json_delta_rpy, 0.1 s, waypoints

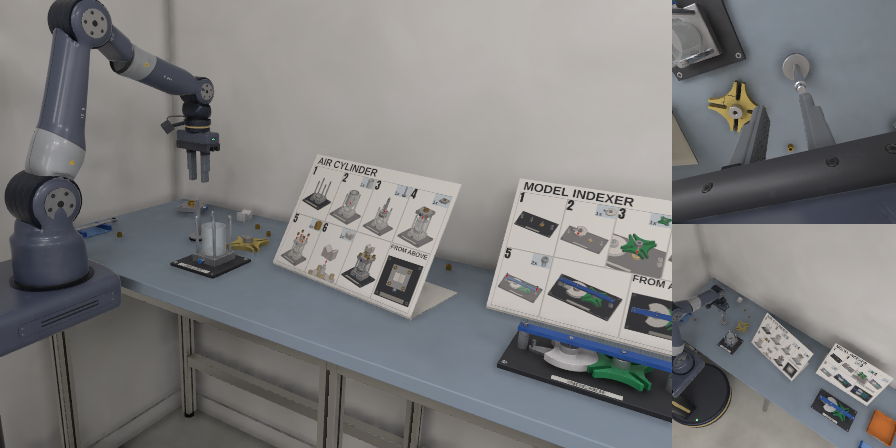R 481 -19 186, 0 0 -100, 0 100 0, 32. Base. Camera -584 -1074 523, 82 48 -30, 52 -85 5

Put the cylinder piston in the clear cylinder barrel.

{"arm": {"position": {"x": 12.5, "y": 19.5, "z": -32.4}, "rotation": {"roll": -0.3, "pitch": 0.2, "yaw": -0.5}, "grip": 0.40}, "base": {"forward": -0.2, "left": 0.5, "turn_left": 0.0}}
